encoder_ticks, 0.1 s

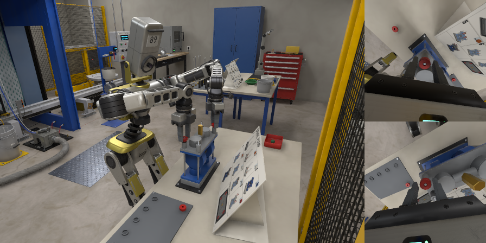R joints 112 36 -97 110 -71 90 -102, 387 -110 249, 0 0 -100, 9 100 0, 37. L joints 116 29 -105 98 -68 85 111, 432 97 246, 0 0 -100, 72 -70 0, 37. Torso joints 384. Base. Camera 877 -859 696, -51 77 -39, 83 55 -1
3325,2457,947,3300,1240,3069,890,37,3371,2381,849,3168,1278,3013,3308,37,384,0,0,2048

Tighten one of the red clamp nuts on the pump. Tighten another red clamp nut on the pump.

3293,2458,983,3299,1223,3093,617,37,3392,2376,822,3168,1297,2996,3582,37,384,0,0,2048
